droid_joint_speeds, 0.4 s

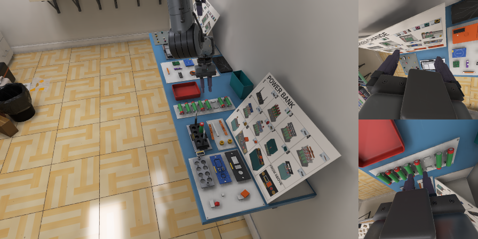R joints 2 28 -62 89 -18 -82 -3, 223 -177 911, 5 -34 -94, 99 -10 8, 25. L joints -24 29 -12 125 5 -90 -7, 325 329 1114, 20 30 -93, -41 -84 -36, 94. Torso joints 757. Base. Camera -84 -1002 1622, 14 67 -73, 98 -20 0

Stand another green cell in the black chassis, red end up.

[0.19, -0.28, -0.18, -0.53, -0.05, -0.05, -0.13, 0.74, 0.00, 0.00, 0.00, 0.00, 0.00, 0.00, 0.00, 0.00, 0.000, 0.000, 0.000, 0.000]
